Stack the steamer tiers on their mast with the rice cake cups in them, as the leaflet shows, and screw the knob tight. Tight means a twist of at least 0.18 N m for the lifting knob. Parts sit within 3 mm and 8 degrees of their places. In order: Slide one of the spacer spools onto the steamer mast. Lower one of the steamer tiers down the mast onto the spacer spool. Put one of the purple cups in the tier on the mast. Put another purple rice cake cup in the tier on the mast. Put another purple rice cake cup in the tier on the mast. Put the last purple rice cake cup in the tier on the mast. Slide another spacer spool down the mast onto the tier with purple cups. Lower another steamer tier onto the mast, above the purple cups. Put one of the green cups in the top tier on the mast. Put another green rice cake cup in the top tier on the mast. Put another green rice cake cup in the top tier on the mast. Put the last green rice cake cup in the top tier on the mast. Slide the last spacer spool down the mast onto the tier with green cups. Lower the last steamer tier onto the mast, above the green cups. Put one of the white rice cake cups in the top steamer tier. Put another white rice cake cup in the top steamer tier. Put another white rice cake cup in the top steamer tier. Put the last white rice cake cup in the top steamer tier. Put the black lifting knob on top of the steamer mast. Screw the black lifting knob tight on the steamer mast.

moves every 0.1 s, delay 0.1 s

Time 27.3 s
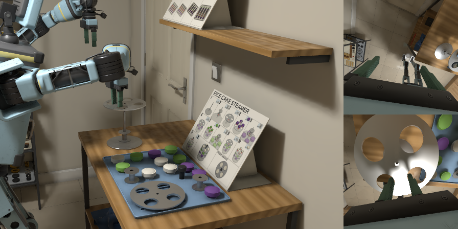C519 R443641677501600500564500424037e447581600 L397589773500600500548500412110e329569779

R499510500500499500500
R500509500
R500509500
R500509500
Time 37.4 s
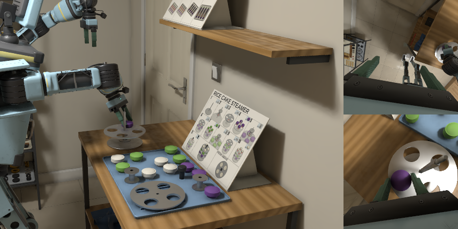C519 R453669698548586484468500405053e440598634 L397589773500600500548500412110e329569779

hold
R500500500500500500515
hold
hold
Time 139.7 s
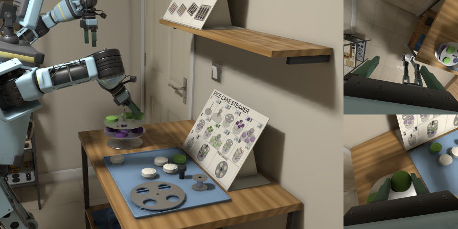C519 R467650678564576511517500401054e447579601 L397589773500600500548500412110e329570779

R496506512501497494500
R499504506
R500501501
hold
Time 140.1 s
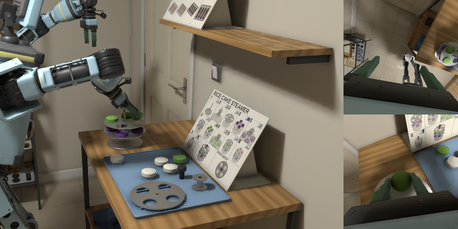C519 R466652683569571514520500402054e446580607 L397589773500600500548500412110e329570779

hold
hold
R501507500
R502513499501500500500
R501515499
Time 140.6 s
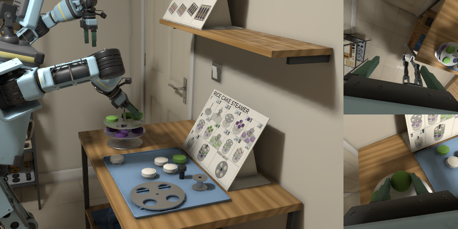C519 R466654683569571514520500402054e447582607 L397589773500600500548500412110e329570779

R500513500
R500507501
hold
R500500500
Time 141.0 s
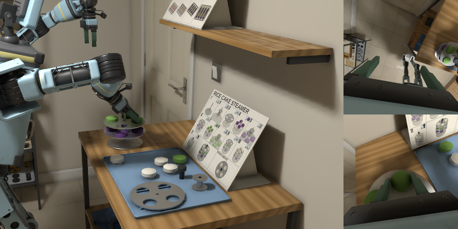C519 R466658683569571514520500402054e447584608 L397589773500600500548500412110e329570779

hold
R500500500500500500515
hold
R500500500
hold
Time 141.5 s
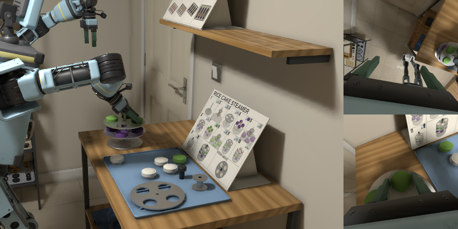C519 R466658683569571515520500402068e447584608 L397589773500600500548500412110e329570779

R500499500
R500491500
R501482498e498487495
R509480490500497501500e499484479
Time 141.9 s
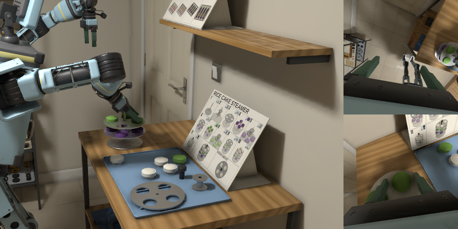C519 R466654682569571515520500402069e447582607 L397589773500600500548500412110e329570779

R520484480499493502500e500488463
R529493471499489504500e500496451
R533505467498487505500e499502447
R534512465498486505500e497507448
